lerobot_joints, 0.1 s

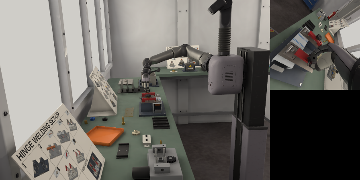R joints 127 63 40 89 -37 -62 -77, 483 -250 966, 0 -1 -100, 19 98 -1, 24, tips 12 21 104, 19 58 106, 4 57 105, -8 34 51. Torso joints 772. Base. Camera 508 1406 1403, 4 -97 -25, -100 -2 -5
{"j1.pos": 127.1, "j2.pos": 63.3, "j3.pos": 39.9, "j4.pos": 89.3, "j5.pos": -36.7, "j6.pos": -61.6, "j7.pos": -76.7, "grip.pos": 30, "thumb_x.pos": 11.5, "thumb_y.pos": 20.5, "thumb_z.pos": 104.0, "index_x.pos": 19.0, "index_y.pos": 57.6, "index_z.pos": 105.7, "middle_x.pos": 4.1, "middle_y.pos": 57.3, "middle_z.pos": 104.6, "ring_x.pos": -8.4, "ring_y.pos": 34.0, "ring_z.pos": 51.3, "t1.pos": 771.7, "forward.pos": 0.0, "left.pos": 0.0, "turn_left.pos": 0.0}

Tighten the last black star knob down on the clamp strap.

{"j1.pos": 142.6, "j2.pos": 70.3, "j3.pos": 27.1, "j4.pos": 104.9, "j5.pos": -56.7, "j6.pos": -42.3, "j7.pos": -35.5, "grip.pos": 12, "thumb_x.pos": 17.6, "thumb_y.pos": 55.7, "thumb_z.pos": 88.0, "index_x.pos": 16.9, "index_y.pos": 35.3, "index_z.pos": 97.5, "middle_x.pos": 4.3, "middle_y.pos": 41.1, "middle_z.pos": 97.1, "ring_x.pos": -8.4, "ring_y.pos": 34.0, "ring_z.pos": 50.0, "t1.pos": 771.7, "forward.pos": 0.1, "left.pos": 0.2, "turn_left.pos": 0.0}
